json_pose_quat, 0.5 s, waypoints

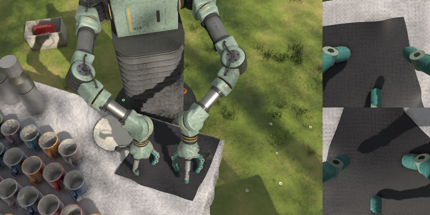R 614 -109 23, 15 -9 -99, -85 49 -17, 79, tips 0 -48 147, 41 24 147, -41 24 147. L 688 66 30, 50 -14 -86, 83 -20 52, 80, tips 0 48 147, 41 -24 147, -41 -24 147. Camera 1193 -54 1278, -56 4 -83, 15 99 -5
{"right": {"position": [0.614, -0.109, 0.023], "rotation": [0.042, -0.497, 0.863, -0.075], "gripper": 0.079, "thumb": [0.000, -0.048, 0.147], "index": [0.041, 0.024, 0.147], "middle": [-0.041, 0.024, 0.147]}, "left": {"position": [0.688, 0.066, 0.030], "rotation": [0.218, 0.758, 0.594, 0.157], "gripper": 0.080, "thumb": [0.000, 0.048, 0.147], "index": [0.041, -0.024, 0.147], "middle": [-0.041, -0.024, 0.147]}}

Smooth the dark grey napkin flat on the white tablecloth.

{"right": {"position": [0.613, -0.109, 0.016], "rotation": [0.044, -0.497, 0.863, -0.075], "gripper": 0.080, "index": [0.042, 0.024, 0.147], "middle": [-0.042, 0.024, 0.147]}, "left": {"position": [0.688, 0.066, 0.023], "gripper": 0.081}}
